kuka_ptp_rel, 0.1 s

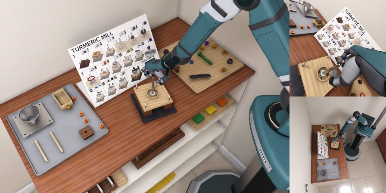R joints 40 36 120 -14 0, 468 -322 157, 0 0 -100, 77 -64 0, 18, tips 17 24 107, 17 70 108, 6 44 74. Torso joints 861. Base. Camera 516 454 1029, -1 -62 -78, -100 3 -1

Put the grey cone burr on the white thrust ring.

PTP_REL {A1 0.02, A2 -1.58, A3 0.23, A4 1.35, A5 -0.01}
